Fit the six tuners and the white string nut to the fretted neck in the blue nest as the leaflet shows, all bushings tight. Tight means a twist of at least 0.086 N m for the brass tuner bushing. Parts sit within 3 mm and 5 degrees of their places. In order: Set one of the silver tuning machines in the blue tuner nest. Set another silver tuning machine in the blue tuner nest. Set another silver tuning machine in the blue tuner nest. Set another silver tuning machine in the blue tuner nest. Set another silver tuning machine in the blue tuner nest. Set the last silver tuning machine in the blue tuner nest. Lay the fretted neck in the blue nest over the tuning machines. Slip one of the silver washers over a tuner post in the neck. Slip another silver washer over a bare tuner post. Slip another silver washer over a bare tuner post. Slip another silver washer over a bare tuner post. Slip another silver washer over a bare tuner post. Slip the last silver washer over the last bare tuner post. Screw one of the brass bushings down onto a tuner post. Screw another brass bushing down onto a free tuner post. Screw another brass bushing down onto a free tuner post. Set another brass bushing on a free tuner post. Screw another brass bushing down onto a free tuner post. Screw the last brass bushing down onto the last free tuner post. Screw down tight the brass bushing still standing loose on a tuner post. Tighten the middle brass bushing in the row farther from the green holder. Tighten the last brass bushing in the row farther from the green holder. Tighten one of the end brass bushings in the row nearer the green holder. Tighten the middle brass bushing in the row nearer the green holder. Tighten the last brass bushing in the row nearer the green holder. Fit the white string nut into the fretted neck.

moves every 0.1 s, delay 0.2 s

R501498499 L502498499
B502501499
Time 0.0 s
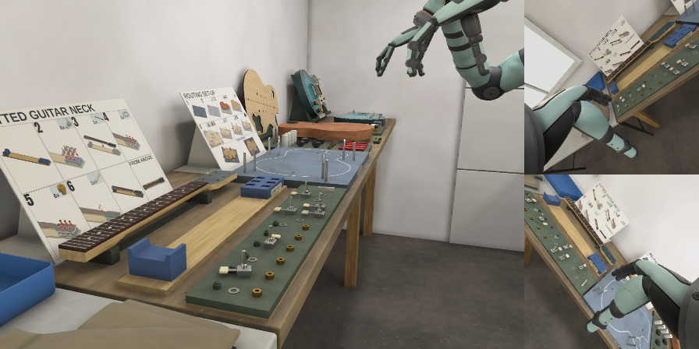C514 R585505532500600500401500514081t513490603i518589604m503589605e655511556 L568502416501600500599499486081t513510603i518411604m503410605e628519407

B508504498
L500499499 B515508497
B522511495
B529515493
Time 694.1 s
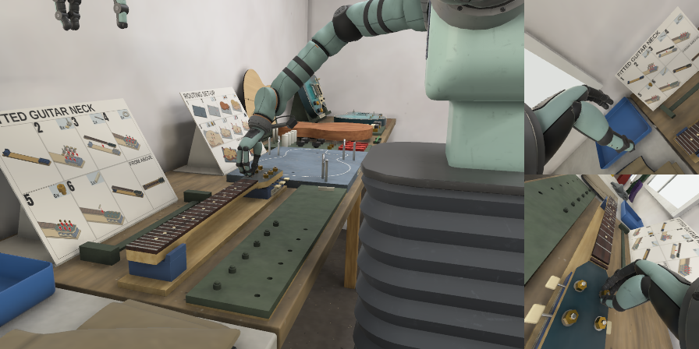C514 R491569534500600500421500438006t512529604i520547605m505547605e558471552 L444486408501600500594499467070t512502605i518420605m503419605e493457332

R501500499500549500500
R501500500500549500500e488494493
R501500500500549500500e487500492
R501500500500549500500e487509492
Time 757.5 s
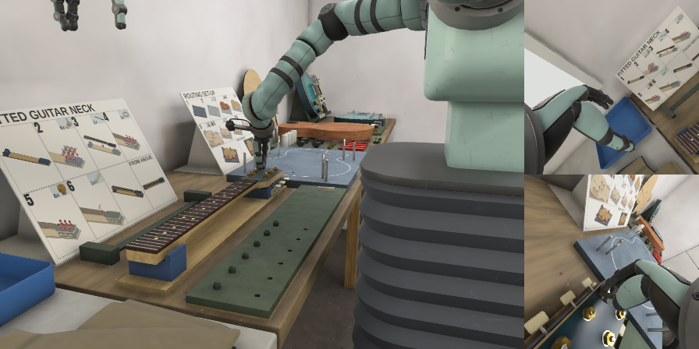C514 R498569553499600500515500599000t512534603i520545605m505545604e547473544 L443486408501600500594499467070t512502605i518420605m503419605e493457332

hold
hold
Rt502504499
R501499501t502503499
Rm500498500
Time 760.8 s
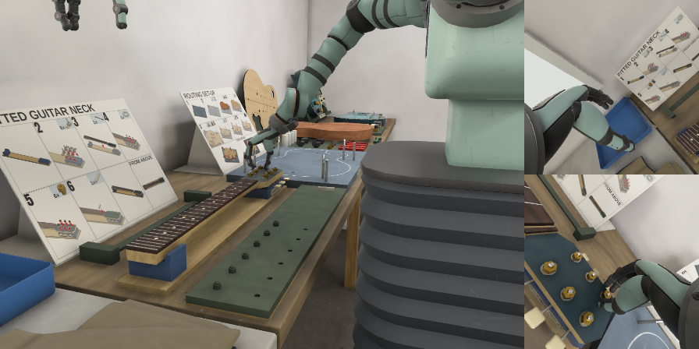C514 R498569553500600500400500496021t513523605i520556606m505556605e567467556 L443486409501600500594499467070t512502605i518420605m503419605e493457332

R501499501500456500500
R501499500500455500500
R501499500500455500500
R501499500500456500500
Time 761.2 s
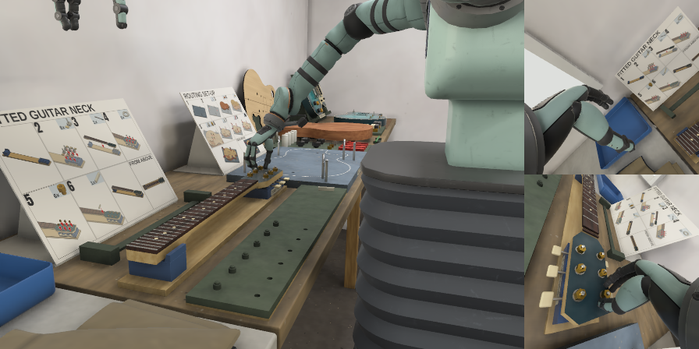C514 R498569553500600500426500433021t513523605i520556606m505556605e563473554 L443486409501600500594499467070t512502605i518420605m503419605e493457332

R500499499500456500500
R500499499500456499500
R500499499500460499500
R501499499500468500500e471538464
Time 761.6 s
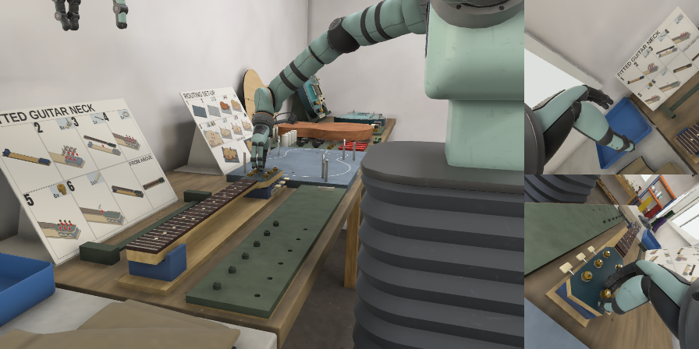C514 R498569553500600500484500401020t513523605i520556606m505556605e550483545 L443486409501600500594499467070t512502605i518420605m503419605e493457332

R501498498500479500500e481534469
Re490521482
R501498497
hold
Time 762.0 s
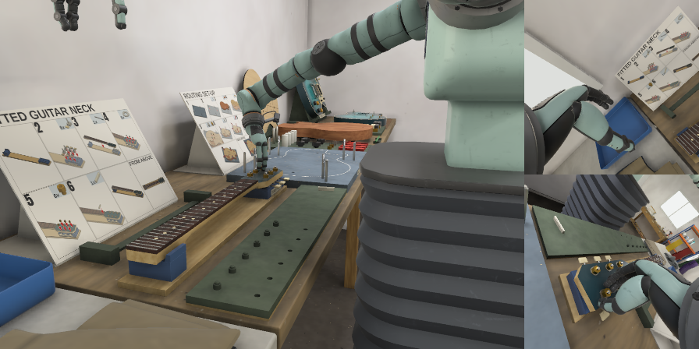C514 R498569553500600499517499402021t513523605i520556606m505556605e542496534 L443487408501600500594499467070t512502605i518420605m503419605e493457332

Rt500506500i500494500m500496500
hold
Rt500506499i500494499m500495500
Rt500505499i500496499m500495500
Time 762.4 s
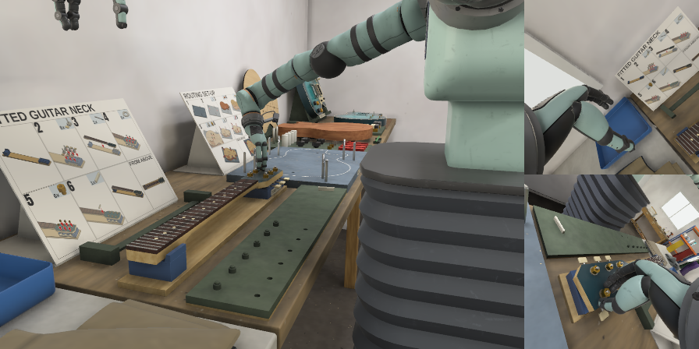C514 R498569553500600499517499401014t513526605i520552606m505554605e542496533 L443486409501600500594499467070t512502605i518420605m503419605e493457332

Ri500497500m500495500
Rm500500499
Rt501506498i499497499m500500499
Rt501510497i499495498m500497498
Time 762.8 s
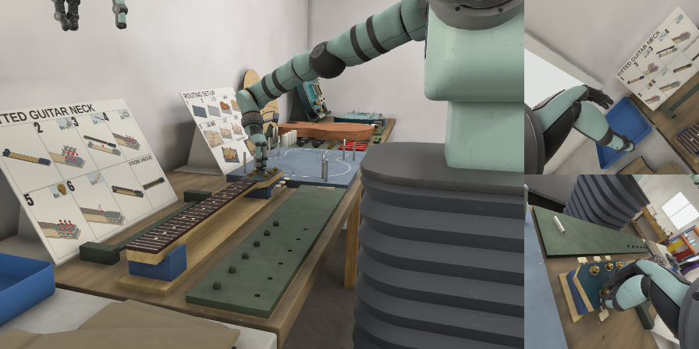C514 R498569553500600499517499401006t513530604i520548606m505549605e542496533 L443486409501600500594499467070t512502605i518420605m503419605e493457332

Rm500497499
hold
hold
Rt501503499i499497499m500501500
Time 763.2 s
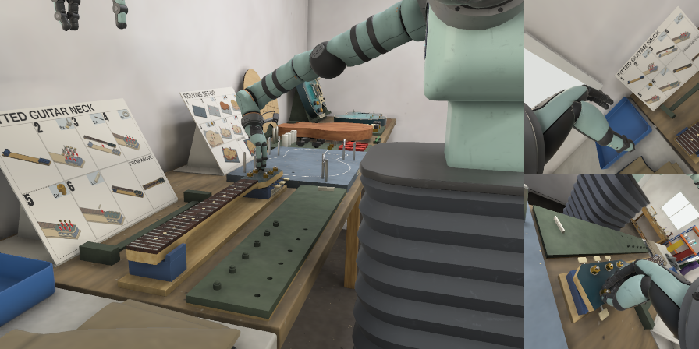C514 R498569553500600499517499401001t512534603i520547605m505547604e542496533 L443486409501600500594499467070t512502605i518420605m503419605e493457332

Rt501500500i499498500m500502501
R503499499500506500500e505488511
R503499499500517500500
R503499499500529500500t502503499m500499500
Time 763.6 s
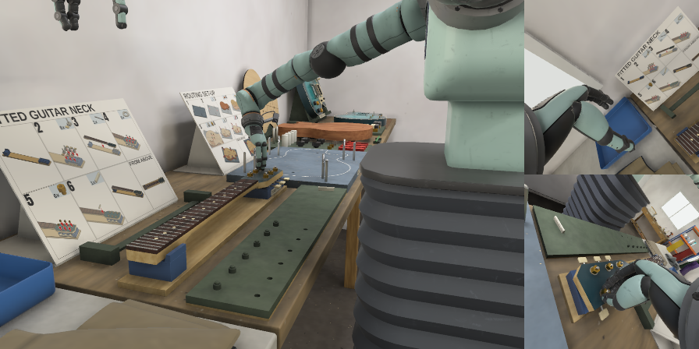C514 R498569553500600499513499401004t511532604i520548605m505549604e543493536 L443486408501600500594499467070t512502605i518420605m503419605e493457332

R502499499500541500500t502505499
R501499499500548501500t501506499i500498499
R501499499500550501500t501506499i499497499m500498499
R501499498499550501500t501507498m500498499
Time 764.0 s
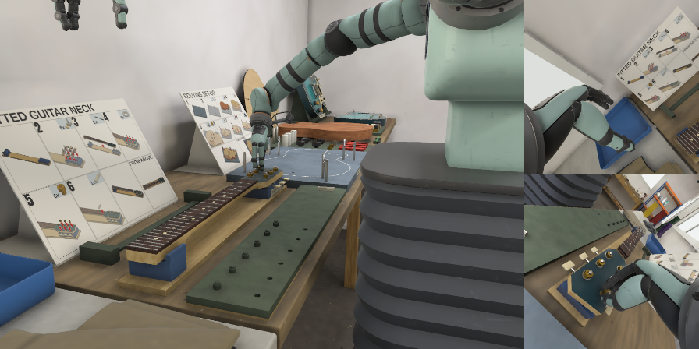C514 R498569553500600500457500410003t513533604i520547605m505549605e556479550 L444486409501600500594499467070t512502605i518420605m503419605e493457332

R500498498499550501500i499496499m500497499
R500498499499550500500t500503499i500498499m501500500
R500498499500549501500t500502500
R500498499500549501500t500501500m501502501
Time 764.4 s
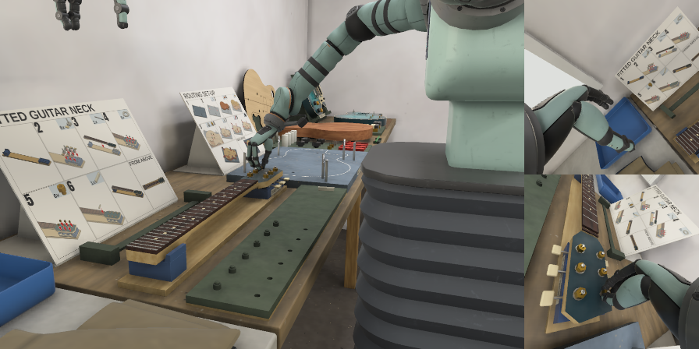C514 R498569553500600499406500465000t513533604i520546605m505546604e567470556 L444486409501600500594499467070t512502605i518420605m503419605e493457332

R500499499500549500500i499499500
R500500499500549500500i499501500
R500500499500549500500t501502499i500500501
R501499499500549499500t502501500i500501501m500501501
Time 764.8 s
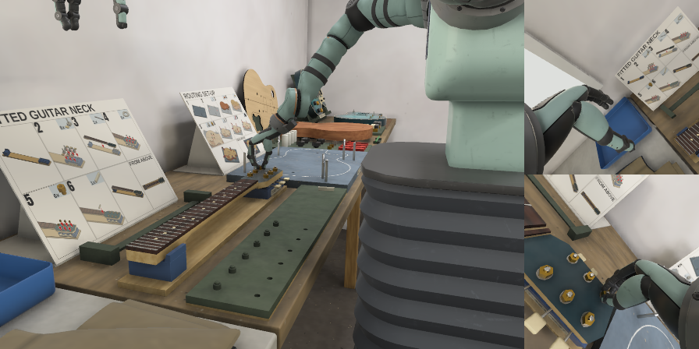C514 R498569553499600499412499548004t511531604i520546605m506548605e565466555 L443486409501600500594499467070t512502605i518420605m503419605e493457332

R501499499501549499500
R500499499501550499500i500499499e469508483
R500499499500550499500e467507480
R499499498501544499500m500499499e472508481
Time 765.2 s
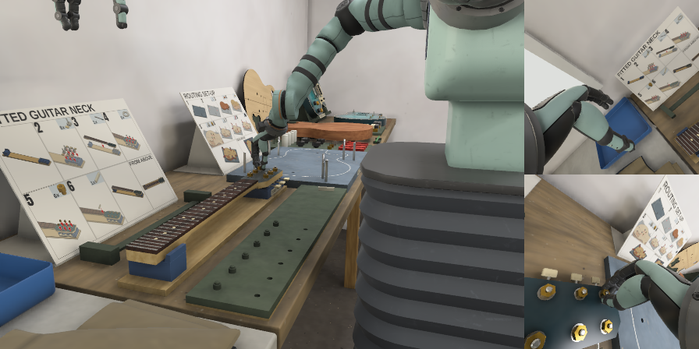C514 R498569554499600499461500592005t511530605i520547606m506549606e555469550 L443486409501600500594499467070t512502605i518420605m503419605e493457332

R499499498501535500500t502503499e478508484
R500499499500523500500t501502499i500501500
R500499500500510500500i500499500
Rt500503500
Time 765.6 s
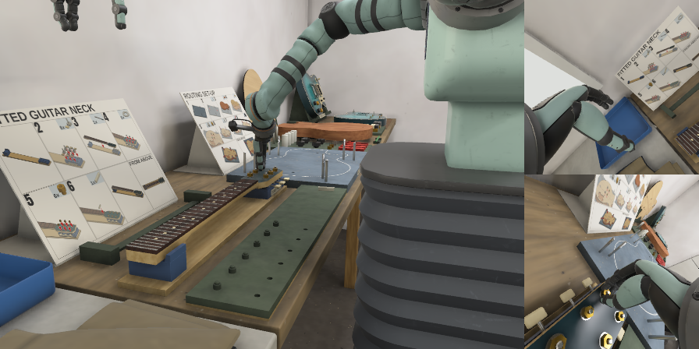C514 R498569553499600500513500599004t512531604i520546605m506549605e546472544 L443487408501600500594499467070t512502605i518420605m503419605e493457332

Rt501505499i499497500m499498500
hold
Rm500498499
Rt500502499i500499499m500499499
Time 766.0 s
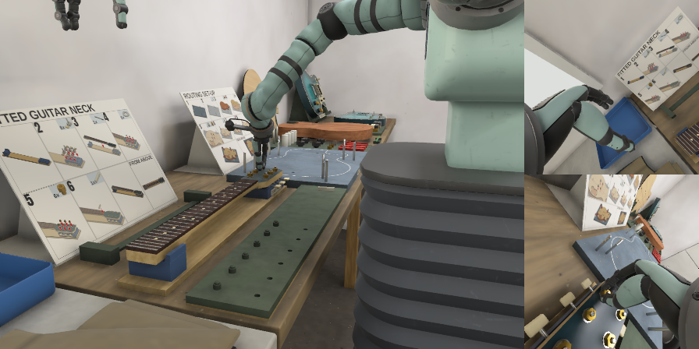C514 R498569553499600500515500599002t512532605i520545605m505548605e546472544 L443486408501600500594499467070t512502605i518420605m503419605e493457332

Rt500499500i501500500m501500500
Rt500499500i500502500m500501500
Rt500498500i500503500m500502500
Rt500497500i500503500m500503500
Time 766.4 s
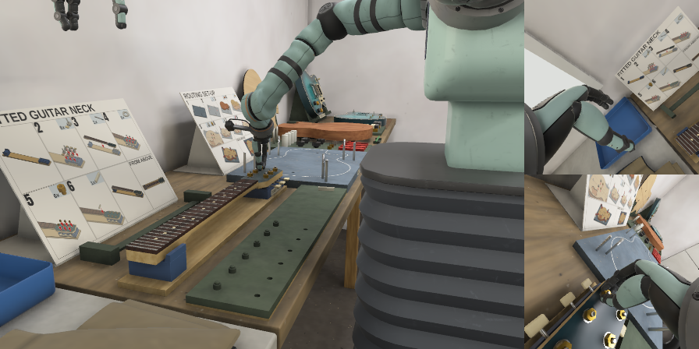C514 R498569553499600500515500599004t512531605i520546605m506549605e546472544 L443486408501600500594499467070t512502605i518420605m503419605e493457332

Rt500496500i500505500m500504500
Rt500493500i500508500m500507500
Rm500505500
Ri500505500m500503500
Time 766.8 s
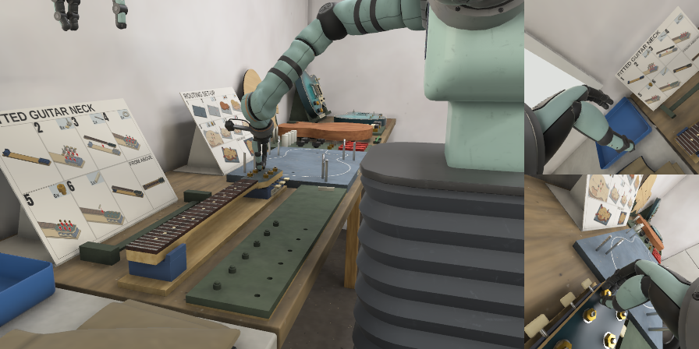C514 R498569554499600500515500599013t512527604i520551605m505553605e546472544 L443486408501600500594499467070t512502605i518420605m503419605e493457332

Rt501498500
R501498500500494500500
R501498500500484500500
R501499500500473500500
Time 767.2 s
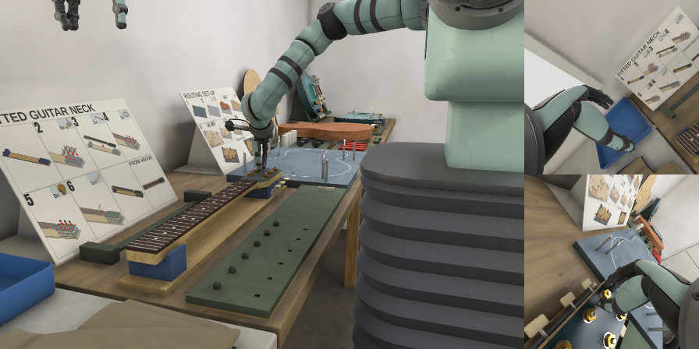C514 R498569554499600500511500599020t513523604i520556605m505556605e546472544 L443486408501600500594499467070t512502605i518420605m503419605e493457332

R501499500500463500500
R502498500500458500500e523493515
R502498500500456501500e524493514
R501499500500455501500e524494513
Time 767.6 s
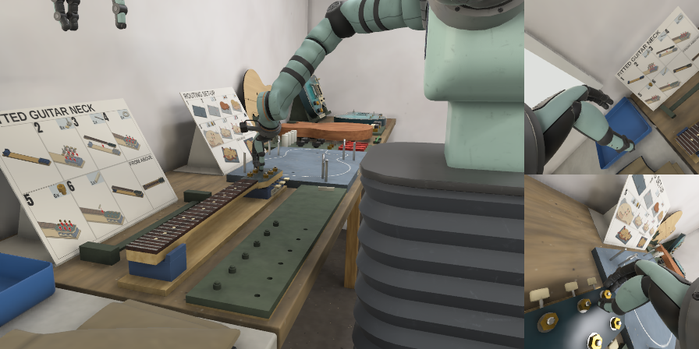C514 R498569554500600500460500592021t513523604i520556605m505556605e555470550 L443486408501600500594499467070t512502605i518420605m503419605e493457332

R501499500499455501500e522495511
R501500499499455500500e520497509
R501498500500456500500e515497506
R502498500500456501500e510500504
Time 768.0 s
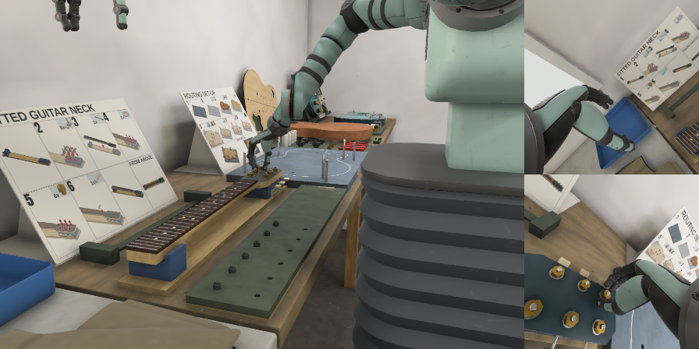C514 R498569553500600500407500538021t513523604i520556605m505556605e564467555 L443486409501600500594499467070t512502605i518420605m503419605e493457332

R502499500499455501500
R501499500499455500500
R501499500499455500500
R501499500500456500500
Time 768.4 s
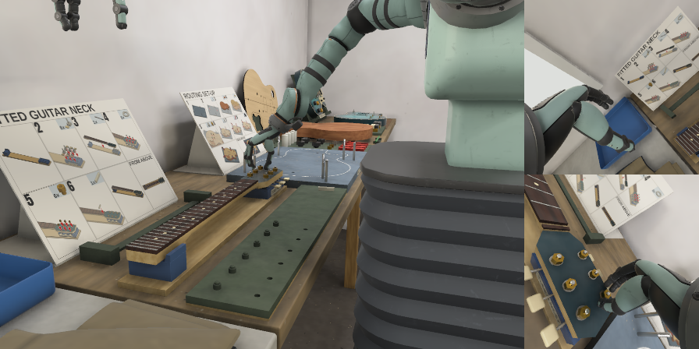C514 R498569553499600500402499479021t513523604i520556605m505556605e568468556 L443486409501600500594499467070t512502605i518420605m503419605e493457332

R501498500500456500500
R501499500499455500500
R501499500500455500500
R500499499500456500500
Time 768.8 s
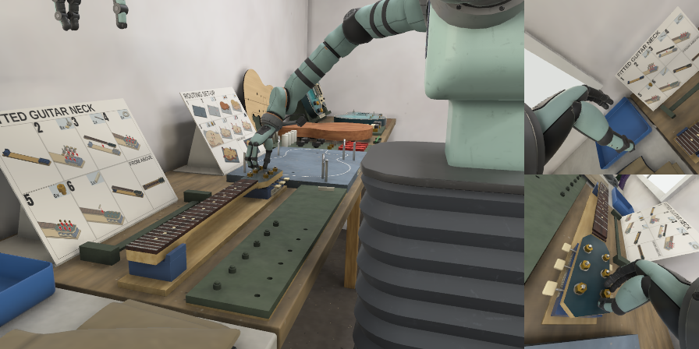C514 R498569553500600499438499421021t513523604i520556605m505556605e562476553 L443486409501600500594499467070t512502605i518420605m503419605e493457332

R500499499500456499500
R500499499500460499500
R500499499500468500500
R501498497500479500500t499503500i500498500m500497500
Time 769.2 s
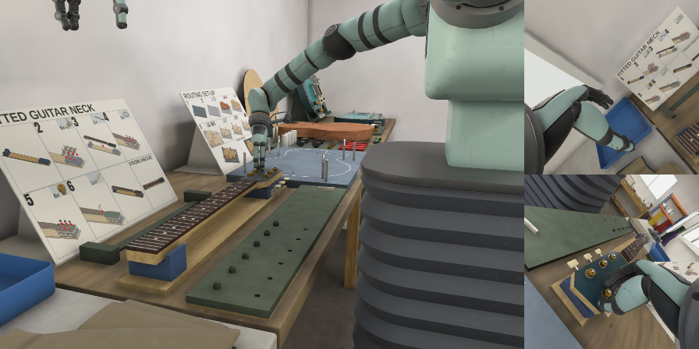C514 R499569553500600499499499400021t513523604i520556605m505556605e547488541 L443486409501600500594499467070t512502605i518420605m503419605e493457332

Rt499505500i500496500m500495500
R502499497i500496500m500495500
Rt500504500i500495500m500495500
Rt500504500i500495500m500495500
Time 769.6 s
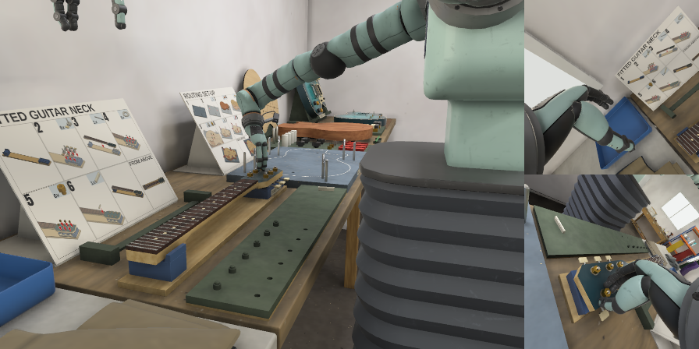C514 R498569553500600499517499402014t513526604i520553605m505552605e542497533 L443486408501600500594499467070t512502605i518420605m503419605e493457332

Rt500501500i500499500m500499500
Rt501506498i499498499m500497498
Rt500501500i500499500m500499500
Rt500504499i499497499m500497499
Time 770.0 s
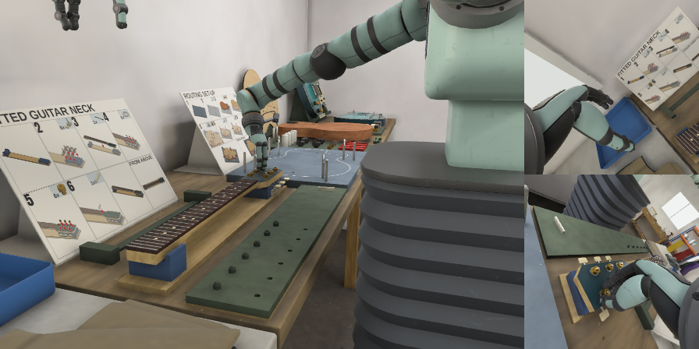C514 R498569553500600499517499402008t513529604i520550605m505550605e542497533 L443486408501600500594499467070t512502605i518420605m503419605e493457332

Rt500507498i499496499m500496499
R502498499t501508497i499496498m500496498
Rt500505498i500497499
hold
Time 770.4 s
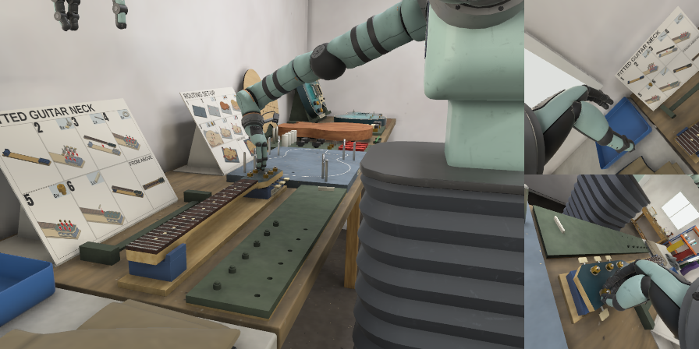C514 R498569553500600499517499402003t513533603i519548605m506548605e542497532 L443486409501600500594499467070t512502605i518420605m503419605e493457332

hold
R503499500500511500500e511476524
R502499500500524500500t500505498e523462539
R503498498500536500500t500506498e533466538
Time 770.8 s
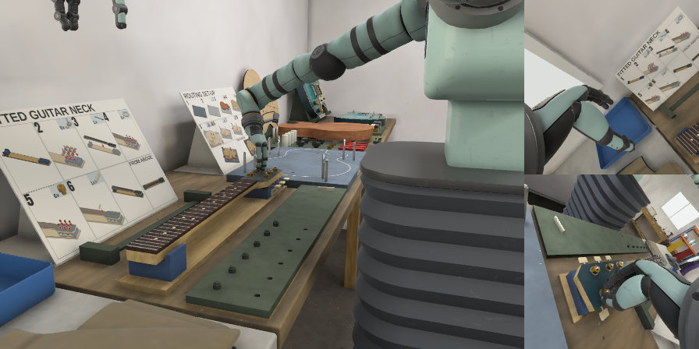C514 R498569553500600500511500401002t513533603i520548605m505546604e544492537 L443486408501600500594499467070t512502605i518420605m503419605e493457332

R502498498500546500500e539471534
R501498499499550501500e539475527
R501498498499550501500
R501498498499550501500
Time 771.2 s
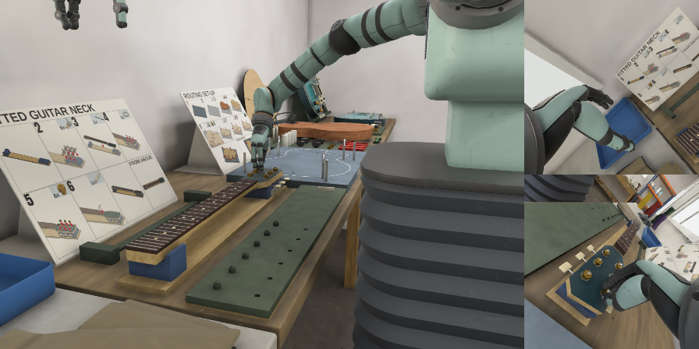C514 R498569553501600500449500414000t513534603i521547605m505545603e559478552 L444486409501600500594499467070t512502605i518420605m503419605e493457332

R500498498500550501500t501504499
R500498498500549501500
R500498498499550501500
R500498498499550500500
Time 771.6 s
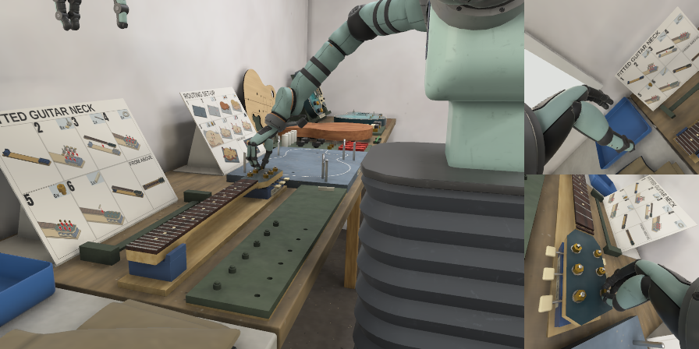C514 R498569553500600500404500473000t513533603i520546604m505545604e568470556 L444486409501600500594499467070t512502605i518420605m503419605e493457332

R500498499500550500500t501506498e485493494
R500499499501550500500e484500493
R500499499500549499500
R500499500500549499500
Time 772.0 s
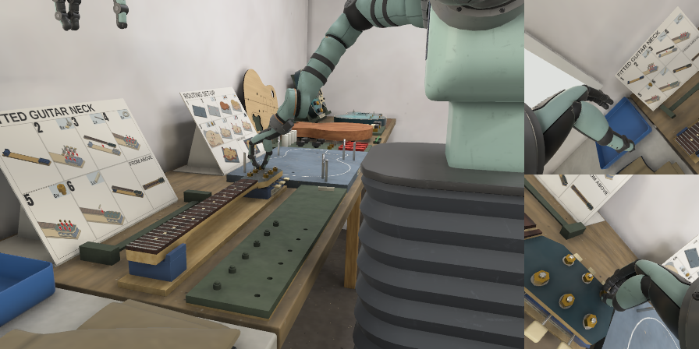C514 R498569553499600499412499548001t512532603i520546604m505545604e563466554 L443486408501600500594499467070t512502605i518420605m503419605e493457332

R501499500501550499500
R500499500501550500500
R500499500501548500500e471508481
R500499500500540499500
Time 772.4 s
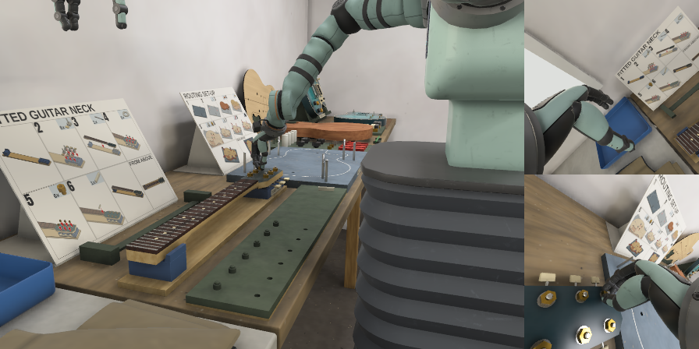C514 R498569554499600500469500595001t512532603i520546604m505546604e553469549 L443486408501600500594499467070t512502605i518420605m503419605e493457332

R500498500500530499500
R500498500501517500500
hold
hold
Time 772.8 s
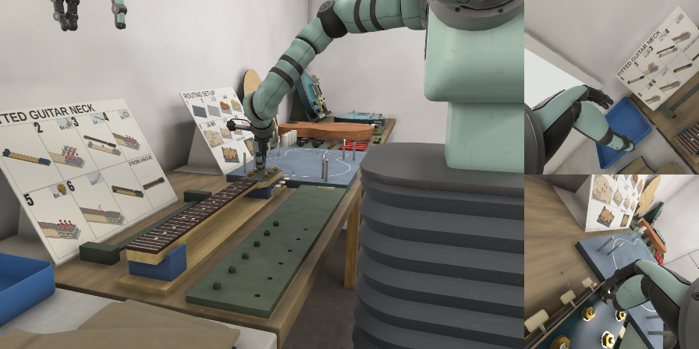C514 R498569553499600501515500599000t512533603i520546604m505546604e545471543 L443486408501600500594499467070t512502605i518420605m503419605e493457332

hold
hold
Rt501501499i500501500m500501500
Rt500494501i500506501m500506501
Rt500490501i501510501m500510501
